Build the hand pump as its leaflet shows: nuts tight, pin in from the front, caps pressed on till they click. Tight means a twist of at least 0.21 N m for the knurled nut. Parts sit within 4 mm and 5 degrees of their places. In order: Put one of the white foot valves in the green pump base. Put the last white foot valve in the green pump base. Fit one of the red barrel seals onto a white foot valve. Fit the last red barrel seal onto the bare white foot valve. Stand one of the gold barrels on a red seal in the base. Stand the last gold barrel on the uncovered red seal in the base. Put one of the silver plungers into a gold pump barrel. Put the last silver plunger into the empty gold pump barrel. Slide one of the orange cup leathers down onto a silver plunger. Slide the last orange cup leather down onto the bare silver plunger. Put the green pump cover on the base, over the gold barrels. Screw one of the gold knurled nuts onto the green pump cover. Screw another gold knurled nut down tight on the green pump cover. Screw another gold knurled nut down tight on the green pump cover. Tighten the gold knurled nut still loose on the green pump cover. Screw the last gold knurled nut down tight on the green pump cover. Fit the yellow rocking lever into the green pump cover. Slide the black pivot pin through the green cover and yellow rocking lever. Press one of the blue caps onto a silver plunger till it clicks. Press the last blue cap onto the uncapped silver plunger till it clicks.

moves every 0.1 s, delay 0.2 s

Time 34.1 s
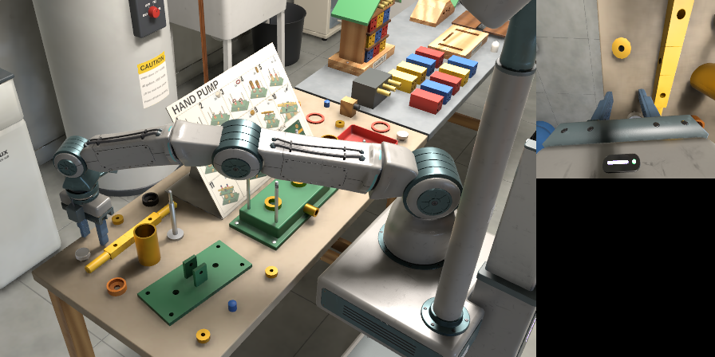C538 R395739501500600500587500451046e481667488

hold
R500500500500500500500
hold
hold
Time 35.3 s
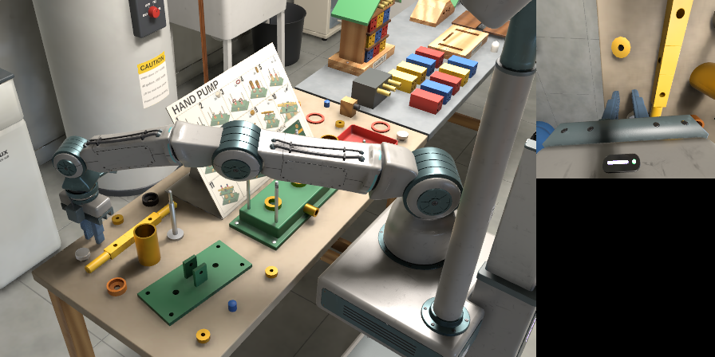C538 R395739501501600500587500451022e481668488

R502488499500486500500
R502487498500483500500
R501487496500482500500
R501487494500481500500
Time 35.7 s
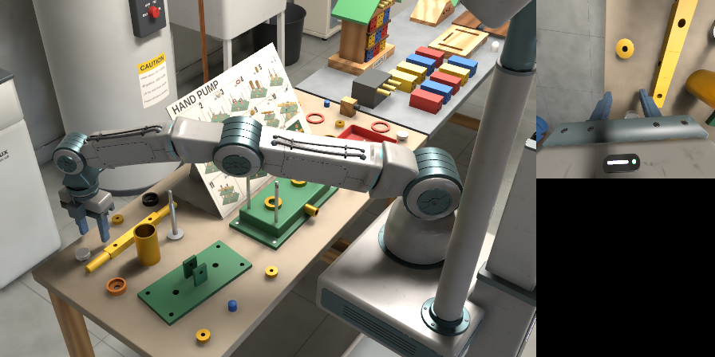C538 R396736501501600500593500464050e482664488

R501489492500481500500
R501490491500481500500
R501492489500481500500
R500493488500481500500
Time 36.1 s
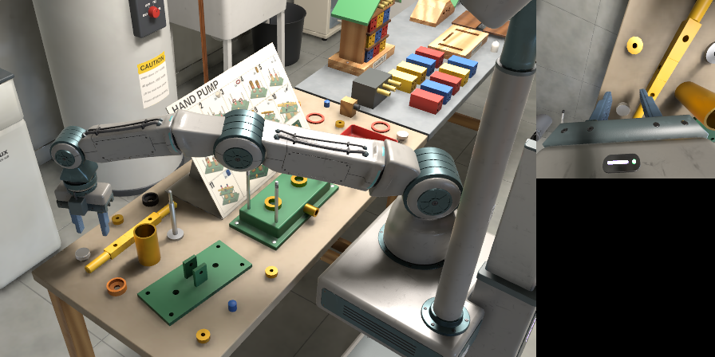C538 R396731498500600501600500491050e483660487

R500494486500482500500
R501495485500482500500
R501495484500481500500
R500495485500481500500
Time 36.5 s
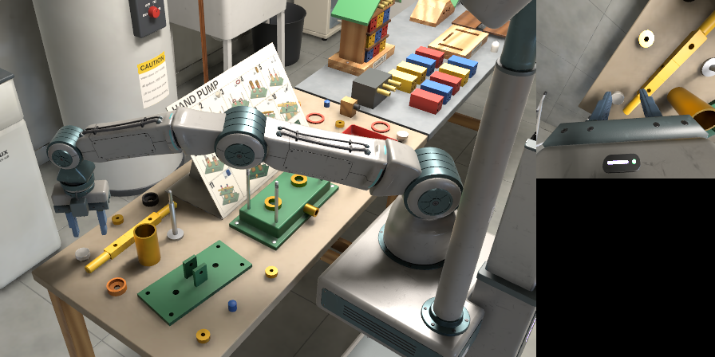C538 R396728493500600501598500517050e483657484

R499495486500483500500
R499496488500486500500
R500496491500489500500
R500497493500492500500
